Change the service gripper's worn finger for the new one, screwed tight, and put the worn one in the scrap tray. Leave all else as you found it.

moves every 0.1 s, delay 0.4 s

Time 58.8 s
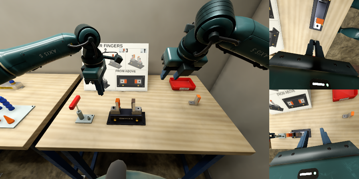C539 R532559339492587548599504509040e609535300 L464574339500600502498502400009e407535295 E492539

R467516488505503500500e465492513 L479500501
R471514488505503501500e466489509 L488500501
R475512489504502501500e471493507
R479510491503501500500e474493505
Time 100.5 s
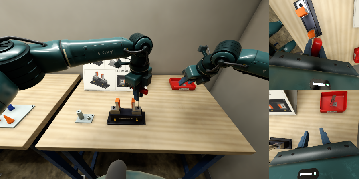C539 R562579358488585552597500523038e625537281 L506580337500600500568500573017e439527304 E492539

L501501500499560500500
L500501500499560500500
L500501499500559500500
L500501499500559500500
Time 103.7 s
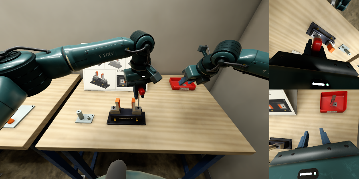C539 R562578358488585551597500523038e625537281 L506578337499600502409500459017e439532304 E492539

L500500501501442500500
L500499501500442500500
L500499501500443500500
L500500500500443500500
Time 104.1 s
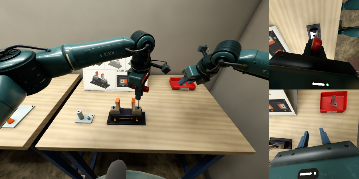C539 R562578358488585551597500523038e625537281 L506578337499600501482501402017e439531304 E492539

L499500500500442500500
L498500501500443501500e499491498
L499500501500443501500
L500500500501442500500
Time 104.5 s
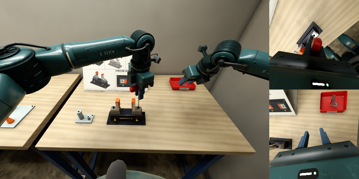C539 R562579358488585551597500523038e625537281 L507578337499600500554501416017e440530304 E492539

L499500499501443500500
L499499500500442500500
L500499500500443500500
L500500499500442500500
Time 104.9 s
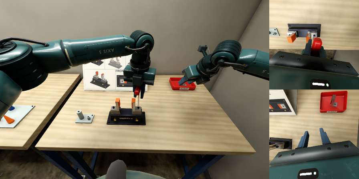C539 R562578358488585551597500523038e625537281 L506578337499600500599501487017e440527304 E492539

L499500499500442500500
L499501499500446500500
L500504500500469500500
L500507500500497500500
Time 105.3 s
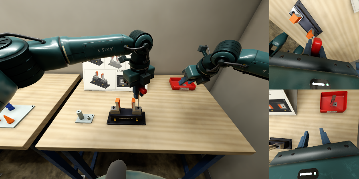C539 R562578358488585551597500523038e625537281 L506578337500600500575500566017e439525303 E492539

L500506500500527500500
L500502501500548500500
L500501501500557500500
L500501501500560500500
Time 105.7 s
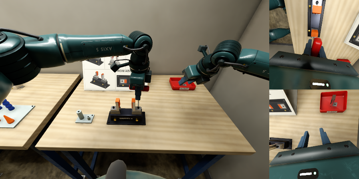C539 R562578358488585552597500523038e625537281 L506579337500600501515499599017e438523303 E492539

L501501500500561500500
L501501500500560500500
L501501500500559500500
L501501500499559500500
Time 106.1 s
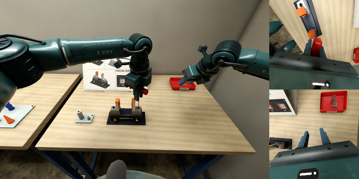C539 R562578358488585552597500523038e625537281 L506580337500600500567500574017e438526303 E492539

L501501500499560500500
L500501499500560500500
L500501499500561500500
L500501499499559500500
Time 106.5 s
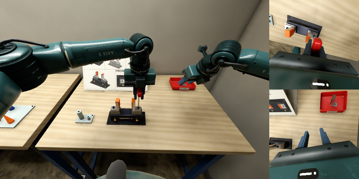C539 R562578358488585552597500523038e625537281 L506580337499600500600501494017e439528304 E492539

L500501499499560500500
L500501499499560500500
L500501499499561500500
L500501499499560500500
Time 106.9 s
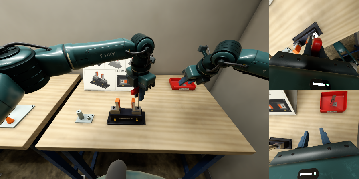C539 R562578358488585552597500523038e625537281 L506580337499600501558501418017e439530304 E492539

L499501499500559500500
L499501499500560500500
L499501500499560500500
L499501500499560500500
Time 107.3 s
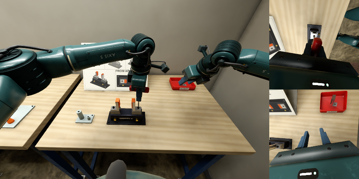C539 R562578358488585552597500523038e625537281 L507580337498600501472501404017e439531304 E492539

L499501500499559500500
L499501500500559500500
L499501500500560500500
L500501500499556500500
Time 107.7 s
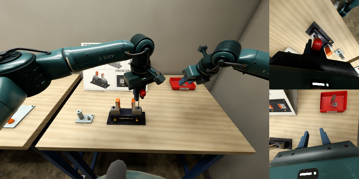C539 R562578358488585552597500523038e625537281 L506580337499600502408500462017e439533305 E492539

L500501500499535500500
L500501500500513500500
hold
hold
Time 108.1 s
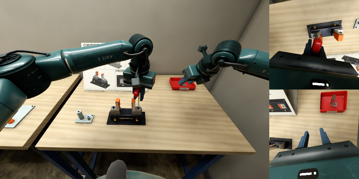C539 R562578358488585552597500523038e625537281 L506580337500600502412499548017e438534305 E492539

L500496500500486500500
L501493500500471500500
L501493500500458500500
L501497500500450500500
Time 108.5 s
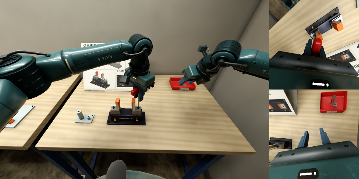C539 R562578358488585552597500523038e625537281 L506580337500600502431499573017e438534305 E492539

L500500500500445500500
L501500500500445500500
L501500500500445500500
L501500500500445500500
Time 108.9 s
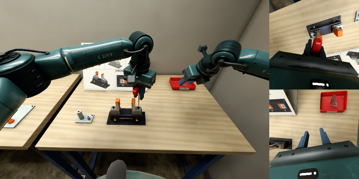C539 R562578358488585551597500523038e625537281 L506578337500600502409499542017e438533305 E492539

L500500500500444500500
L500499501501445500500
L501499501501445500500
L501500501500445500500
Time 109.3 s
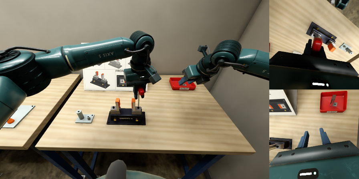C539 R562578358488585552597500523038e625537281 L506578337499600501407500463017e439532304 E492539

L500500501500446500500
L499500501500445500500
L499500500500444500500
L499500500500445500500e499494499
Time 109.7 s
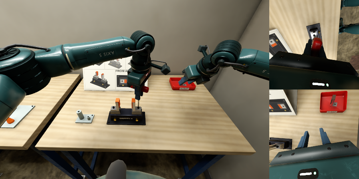C539 R562578358488585552597500523038e625537281 L507578337499600502465501406017e439531304 E492539

L500499501501445501500
L500499501500445501500
L500500500500445500500
L499500500501445500500
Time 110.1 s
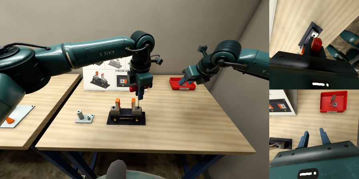C539 R562578358488585551597500523038e625537281 L506578337499600500544501410017e440530304 E492539

L498500500501445500500
L499500500500449500500
L500504500500470500500
L500508499500497500500
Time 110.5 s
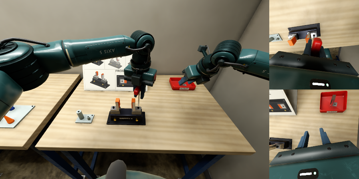C539 R562579358488585551597500523038e625537281 L506578337499600500596501472017e440527304 E492539

L500507499500526500500
L500502500499547500500
L501501500499556500500
L501501500500558500500
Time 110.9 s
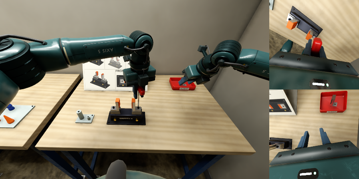C539 R562578358488585551597500523038e625537281 L506579337500600500593500537017e439526304 E492539

L501501500500558500500
L501501500500558500500
L500501499499558500500
L500501499499558500500
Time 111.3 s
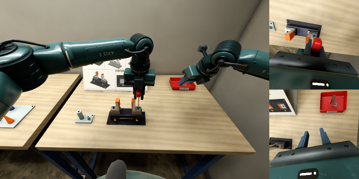C539 R562579358488585551597500523038e625537281 L506580337499600500595501470017e439529304 E492539

L500501499499558500500
L500501499499558500500
L500501499499558500500
L499501499499557500500
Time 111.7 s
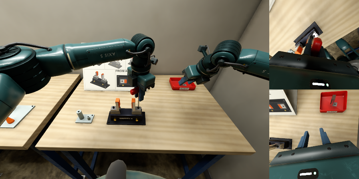C539 R562579358488585552597500523038e625537281 L507580337498600501549501413017e440530304 E492539

L499501499499557499500
L499501499499557499500
L499501499500558500500
L499501500500559501500
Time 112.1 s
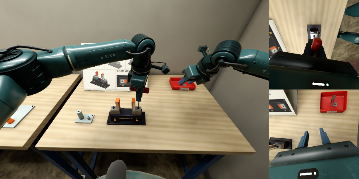C539 R562578358488585551597500523038e625537281 L507580337498600501465501406017e440531304 E492539

L499501500499557501500
L499501500499557500500
L499501500499558500500
L499501500500554500500
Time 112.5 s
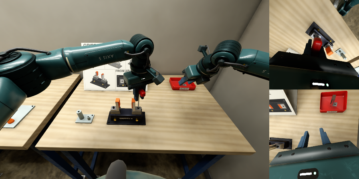C539 R562578358488585551597500523038e625537281 L506581336500600502406500466017e438533305 E492539

L500501500500534500500
L500501500500513500500
hold
hold
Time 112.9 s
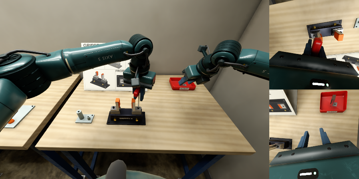C539 R562578358488585552597500523038e625537281 L506581337500600502412499548017e438534305 E492539

L500497500499486500500
L500493500500470500500
L501493500500457500500
R500500500 L501497499500450500500
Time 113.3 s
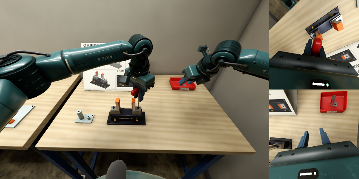C539 R562578358488585552597500523038e625537281 L506581337500600502432499573017e438534305 E492539

L501500500500447500500
L501500500500445500500
L501499500500445500500
L501499500500445500500
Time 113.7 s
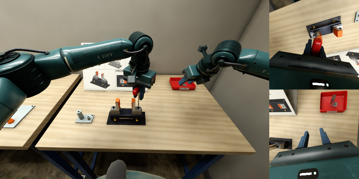C539 R562578358488585551597500523038e625537281 L506579337500600502409499541017e438533305 E492539

L500500501501445500500
L500500501501444501500e502493499
L500500501500444500500
L501500501500445500500
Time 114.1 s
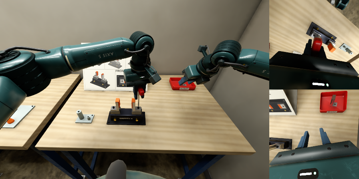C539 R562579358488585552597500523038e625537281 L506579336499600501411500454017e439532304 E492539

L500499501500445500500
L500499500501446500500
L499500500501446500500
L499500501500445500500
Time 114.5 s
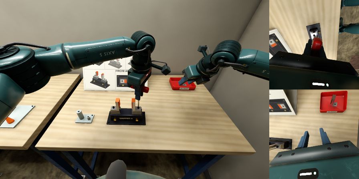C539 R562579358488585551597500523038e625537281 L507579337498600501464501407017e439530304 E492539

L499500501500445500500
L500500500500445500500
L500500500500445500500
L499500500500445500500
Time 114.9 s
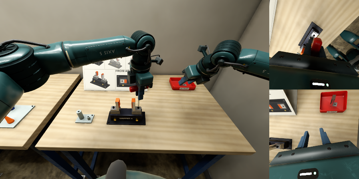C539 R562578358488585552597500523038e625537281 L506578337498600501544501410017e440528304 E492539

L499500500501445501500
L499500500500448501500
L500504500500471500500
L500507500500497500500
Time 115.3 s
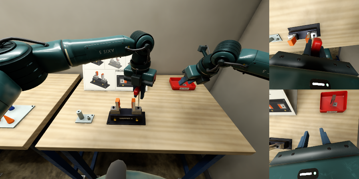C539 R562578358488585552597500523038e625537281 L506579337499600500596501471017e440527304 E492539

L500506500500526500500
L500503500500547500500
L500501500500556500500
L501501500500557500500
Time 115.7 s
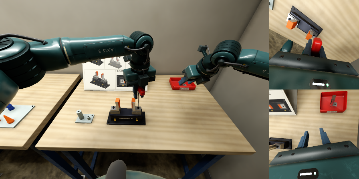C539 R562578358488585552597500523038e625537281 L506579337499600500593501537017e439526303 E492539

L501501500499558500500
L500501500499558500500
L500501499500558500500
L500501499500557500500
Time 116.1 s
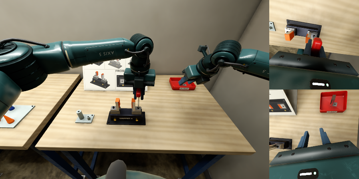C539 R562578358488585552597500523038e625537281 L506581337499600500595501470017e439528304 E492539

L500501499499557500500
L500501499499558500500
L500501499499558500500
L500501499499558500500
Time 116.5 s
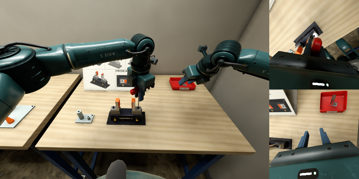C539 R562579358488585552597500523038e625537281 L506581337498600501548501412017e440530304 E492539

L499501499499558500500
L499501499499557500500
L499501500499558500500
L499501500500557500500
